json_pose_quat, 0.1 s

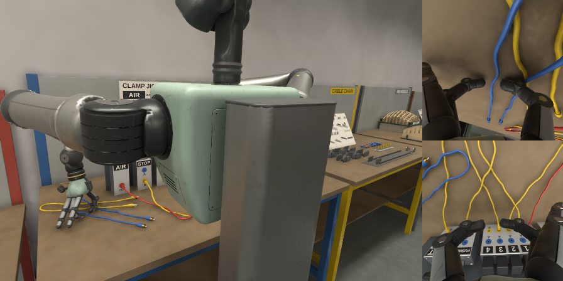R 504 -358 179, 8 0 -100, -1 100 0, 24, tips 0 -22 129, 23 101 130, 0 20 131, -23 101 131. L 559 250 2, -24 -11 -96, 65 -76 -7, 24, tips 0 22 128, 23 -103 129, 0 -20 131, -23 -102 129. Base. Camera -389 336 527, 80 -55 -25, -56 -83 4
{"right": {"position": [0.504, -0.358, 0.179], "rotation": [0.038, -0.007, 0.999, 0.000], "gripper": 0.024, "thumb": [0.000, -0.022, 0.129], "index": [0.023, 0.101, 0.130], "middle": [0.000, 0.020, 0.131], "ring": [-0.023, 0.101, 0.131]}, "left": {"position": [0.559, 0.250, 0.002], "rotation": [0.012, 0.928, 0.347, -0.134], "gripper": 0.024, "thumb": [0.000, 0.022, 0.128], "index": [0.023, -0.103, 0.129], "middle": [0.000, -0.020, 0.131], "ring": [-0.023, -0.102, 0.129]}, "base": [0.000, 0.000, 0.000]}

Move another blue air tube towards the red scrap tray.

{"right": {"thumb": [0.000, -0.021, 0.129], "index": [0.023, 0.103, 0.130], "ring": [-0.023, 0.103, 0.129]}, "left": {"position": [0.559, 0.250, 0.000], "rotation": [0.009, 0.928, 0.347, -0.136], "thumb": [0.000, 0.022, 0.129]}}
